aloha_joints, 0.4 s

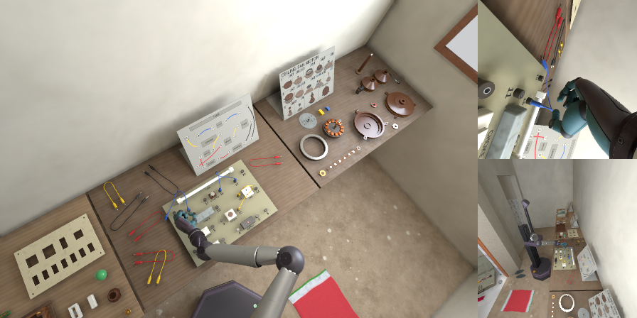R joints 45 82 59 110 -6 -41 -139, 644 60 94, 83 -33 -45, 36 93 -1, 8, tips 18 30 106, 18 64 108, 7 44 74, -10 40 66, -21 39 59. Torso joints 724. Base. Camera 355 14 1323, 35 -20 -91, -31 -95 9
[0.791, 1.431, 1.028, 1.923, -0.111, -0.717, -2.430, 0.09, 0.018, 0.030, 0.106, 0.018, 0.064, 0.108, 0.007, 0.044, 0.074, -0.010, 0.040, 0.066, -0.021, 0.039, 0.059, 0.724, 0.000, 0.000, 0.000]

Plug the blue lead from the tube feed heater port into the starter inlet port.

[0.789, 1.426, 1.029, 1.926, -0.105, -0.720, -2.430, 0.09, 0.017, 0.030, 0.107, 0.018, 0.064, 0.108, 0.007, 0.044, 0.073, -0.010, 0.040, 0.066, -0.021, 0.039, 0.060, 0.723, 0.000, 0.000, 0.000]
